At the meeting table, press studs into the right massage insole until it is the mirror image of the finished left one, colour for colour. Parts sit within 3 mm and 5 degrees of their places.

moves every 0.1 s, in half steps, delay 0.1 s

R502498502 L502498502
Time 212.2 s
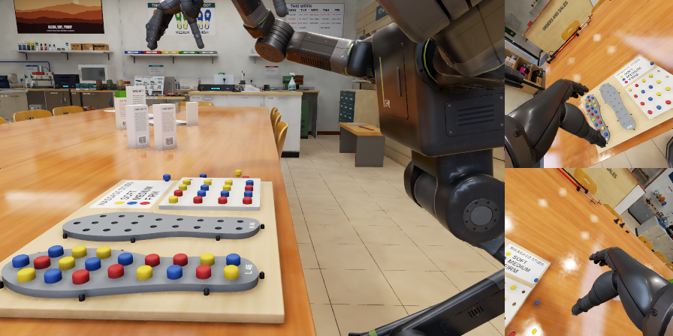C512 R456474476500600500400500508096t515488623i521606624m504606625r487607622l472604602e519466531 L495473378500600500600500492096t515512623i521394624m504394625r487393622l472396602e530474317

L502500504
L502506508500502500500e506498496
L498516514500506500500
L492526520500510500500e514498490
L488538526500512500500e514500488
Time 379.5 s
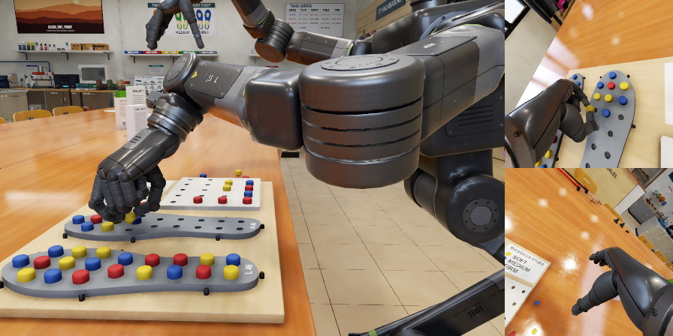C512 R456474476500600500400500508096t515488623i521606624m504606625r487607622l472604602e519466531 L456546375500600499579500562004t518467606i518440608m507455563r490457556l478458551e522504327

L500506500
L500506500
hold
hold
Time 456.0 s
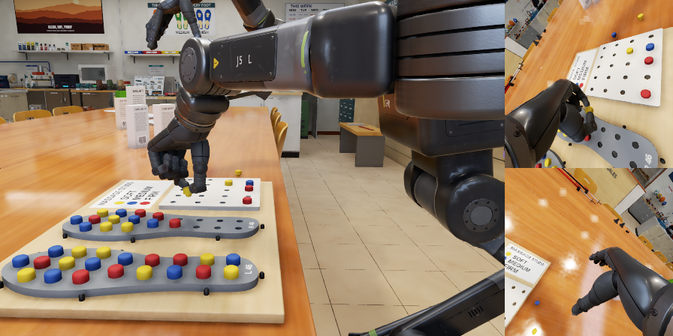C512 R456474476500600500400500508096t515488623i521606624m504606625r487607622l472604602e519466531 L474541392500600500564500423004t517468606i518440608m507456566r490459559l479460553e537490312

L494514480498492500500
L498514494500494502500
L500510502500494502500
L502506502500492500500
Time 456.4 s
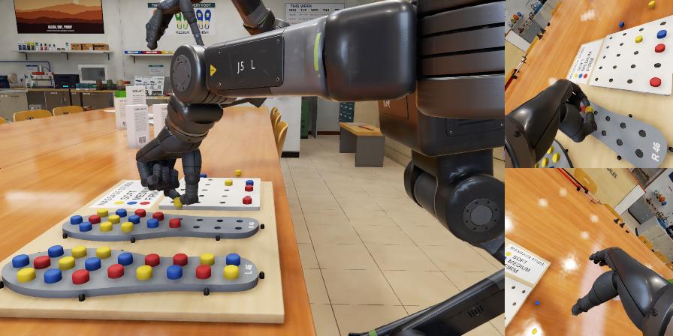C512 R456474476500600500400500508096t515488623i521606624m504606625r487607622l472604602e519466531 L471544387500600500568500426004t517468606i518440608m507456566r490459559l479460553e539490311

L502502502498492500500
L502500502500492500500
L502500502500492500500
L502498500500492500500
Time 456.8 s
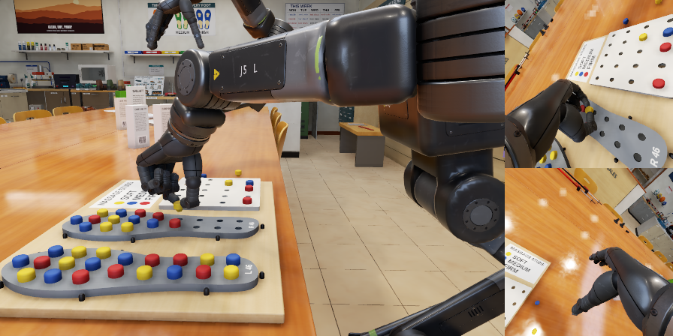C512 R456474476500600500400500508096t515488623i521606624m504606625r487607622l472604602e519466531 L471545387500600500571500430004t517468606i518440608m507456566r490459559l479460553e539490311

L502496502500494500500
L502496502500496500500
hold
Lt500498499i501505498m500500499r500499499
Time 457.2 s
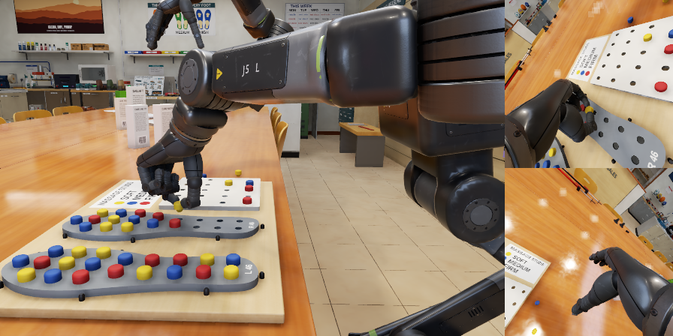C512 R456474476500600500400500508096t515488623i521606624m504606625r487607622l472604602e519466531 L471545387500600500574500433004t517468606i518440608m507456566r490459559l479460553e539490311

hold
hold
L502502500
L502506500
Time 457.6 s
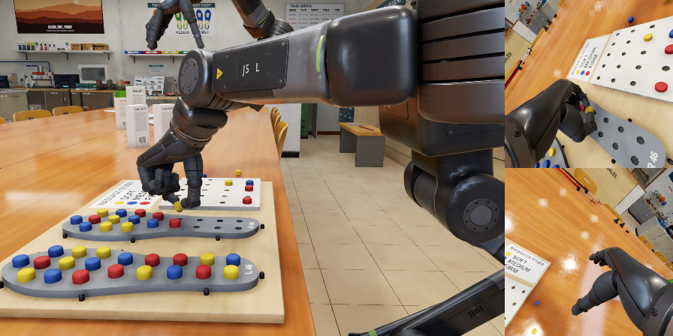C512 R456474476500600500400500508096t515488623i521606624m504606625r487607622l472604602e519466531 L471545387500600500574500433004t517468607i518441608m507456566r490458558l479460553e539490311

L502510500
L502508502
L502506502
L502504502
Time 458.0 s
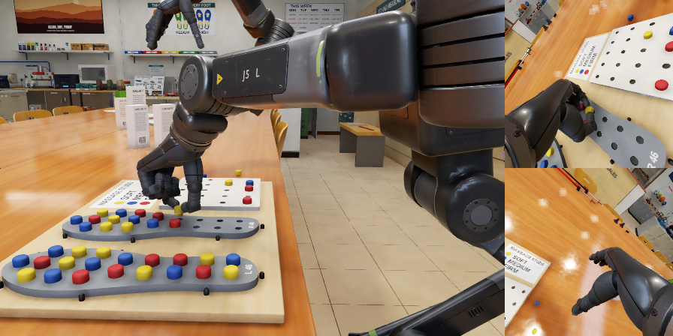C512 R456474476500600500400500508096t515488623i521606624m504606625r487607622l472604602e519466531 L471547387500600500574500433004t517468607i518441608m507456566r490458558l479460553e539491311

L502502502
hold
hold
hold
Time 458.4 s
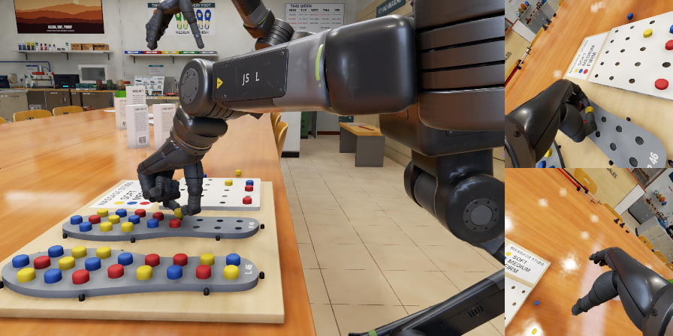C512 R456474476500600500400500508096t515488623i521606624m504606625r487607622l472604602e519466531 L471548387500600500574500433004t517468607i518441608m507456566r490458558l479460553e539491311

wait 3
L502498502
L500502502
L500504502
L500506500
L502506502
L502508502i501505497
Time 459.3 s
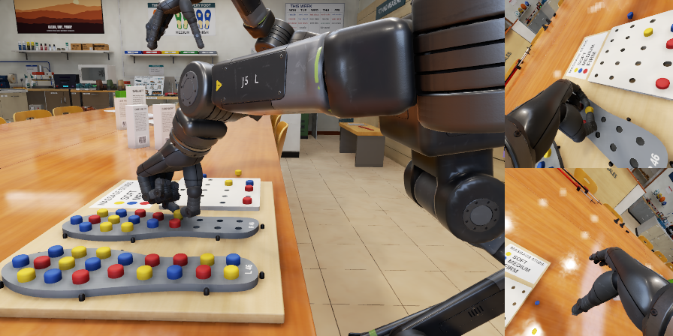C512 R456474476500600500400500508096t515488623i521606624m504606625r487607622l472604602e519466531 L471549387500600500574500433004t517468607i518441608m507456566r490458558l479460553e539492311

L502506502i501504497
L502508500
L502510500t500497498i501505497m500500499l500499499
L502512502t500496498i501506497m500499498r500499498
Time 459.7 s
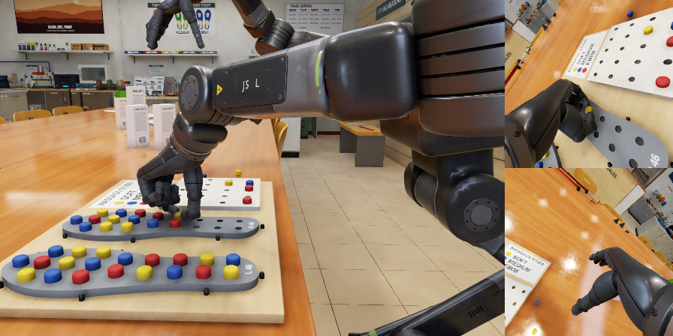C512 R456474476500600500400500508096t515488623i521606624m504606625r487607622l472604602e519466531 L471550387500600500574500433005t517468607i518441607m507456566r490458558l479460553e539492311

L502512502t500495498i501507497l500499499
Li501508497
Lt500493497m500500499l500500499
hold
hold
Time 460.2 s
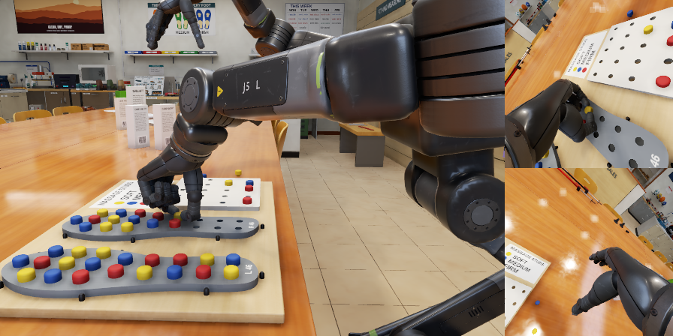C512 R456474476500600500400500508096t515488623i521606624m504606625r487607622l472604602e519466531 L471550387500600500574500433005t517468606i518440607m507455563r490457556l478458551e539492311

L502508500t500497499i501504499
L502504500t501500500i500501500
L502502500t500501500i500499500
L504498500t500502500i500498500
Lt500503501i500497500
L502494502t499504500i499497500
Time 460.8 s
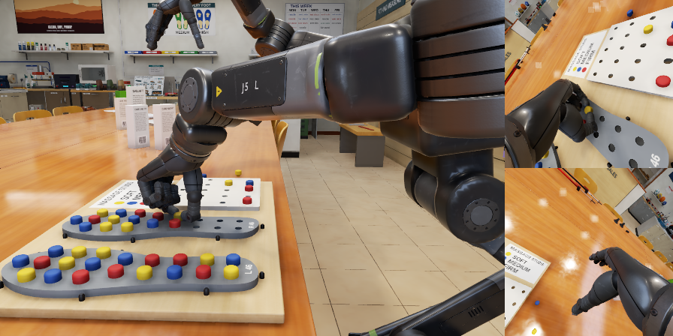C512 R456474476500600500400500508096t515488623i521606624m504606625r487607622l472604602e519466531 L471550387500600500574500433007t518469606i518439607m507455563r490457556l478459551e539492311

L502490502t499502500i499497500m500500502r500501502l500500501
L502484502t500501500m500501506r500500503l501503503
L502478502i500498501m500502507r500501504l501502505
L502472504m500501507r500503504l501501503
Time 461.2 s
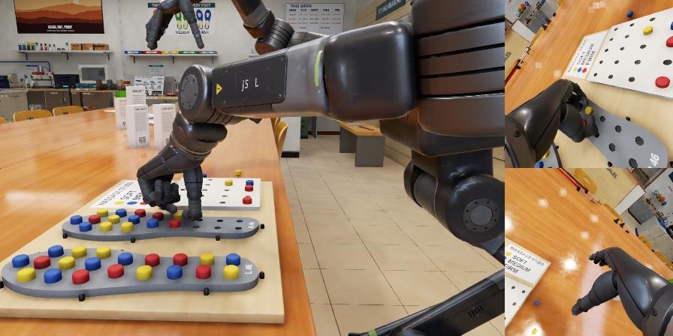C512 R456474476500600500400500508096t515488623i521606624m504606625r487607622l472604602e519466531 L471549387500600500574500433011t517472606i518436607m507456565r490458558l478459552e539492311

L508468508500502502500m500500505r500503504l500500502
L520468514500508500500r500502503l500499503
L538474528500512500500m500500502r500500502
L552480540500516500500r500500502l500500503
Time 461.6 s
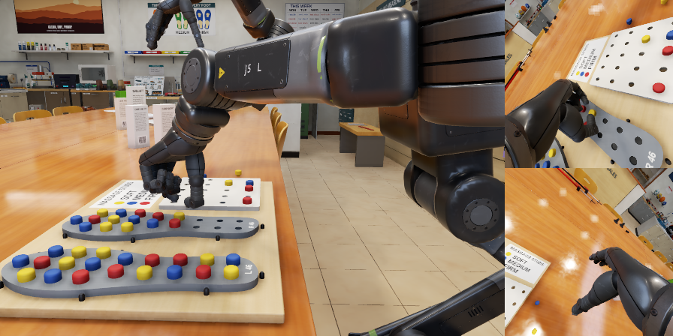C512 R456474476500600500400500508096t515488623i521606624m504606625r487607622l472604602e519466531 L473544388500600500573500432012t517472607i518435608m507456573r490461563l478461556e539490311

L560490547498518500500e496492502
L562496547500518500500t500499500r500500502
L564498551500518500500r500499501
L562502551500518500500r500499501l501500501
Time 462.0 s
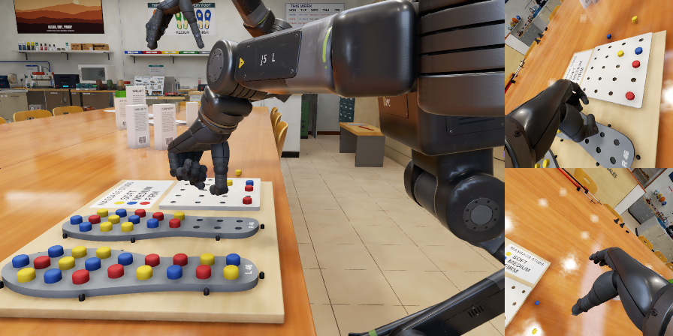C512 R456474476500600500400500508096t515488623i521606624m504606625r487607622l472604602e519465531 L483541396499600500565500424011t517472607i518435608m507457574r490461565l478461559e539489311

L556504548500518500500
L550506542500518498500
L540508532500516498500
L530512524500512500500
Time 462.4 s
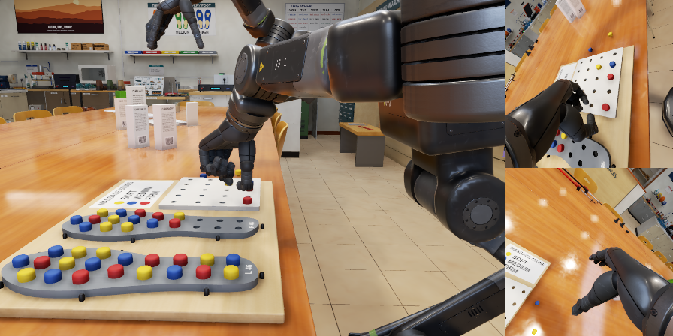C512 R456474476500600500400500508096t515488623i521606624m504606625r487607622l472604602e519466531 L494543405500600500556500417011t517471607i518435608m507457574r490460566l479461560e536491313

L520518514
L512522508
L506520502
L504516500
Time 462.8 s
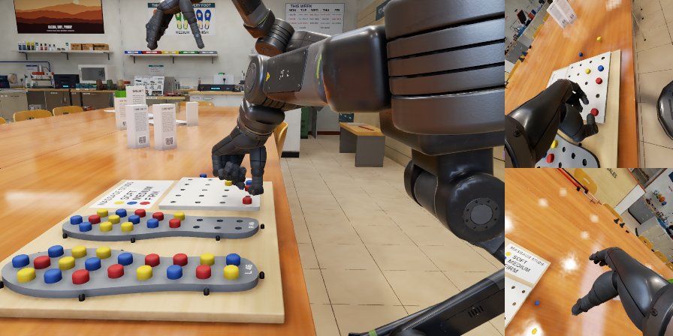C512 R456474476500600500400500508096t515488623i521606624m504606625r487607622l472604602e519466531 L498546409500600500551500414011t517471607i518435608m507457574r490460566l479461560e535492314

L504514500
L502510502
L502506502
hold
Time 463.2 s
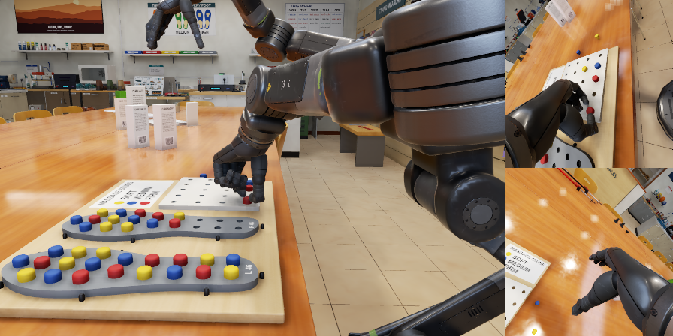C512 R456474476500600500400500508096t515488623i521606624m504606625r487607622l472604602e519466531 L498549408500600500551500414011t517471607i518435608m507457574r490460566l479461560e535494314

L502502500
hold
hold
L502500500
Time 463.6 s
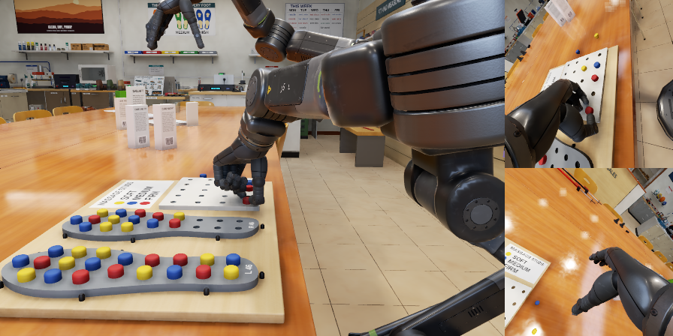C512 R456474476500600500400500508096t515488623i521606624m504606625r487607622l472604602e519466531 L498550409500600500551500414011t517471607i518435608m507457574r490460566l479461560e535494314

hold
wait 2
Lt500497500i500503500
Lt500495500i500505500
L500496500i500505500
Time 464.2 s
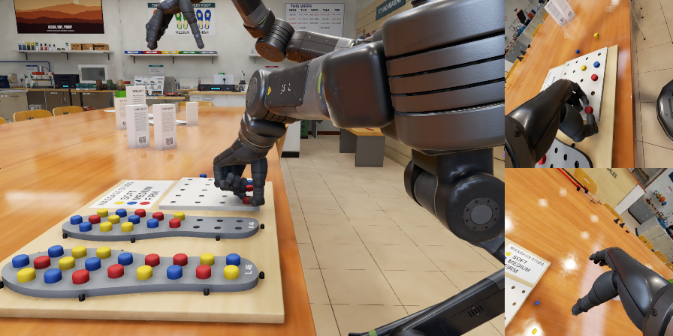C512 R456474476500600500400500508096t515488623i521606624m504606625r487607622l472604602e519466531 L498550408500600500551500414010t517471607i518435608m507457574r490460566l479461560e535494314

Li500505500
Lt500502499i500501499
Lt501500498i501503498m500500499r500500499l500500499
Lt501496497i501504497m500500497r500500497l500500497
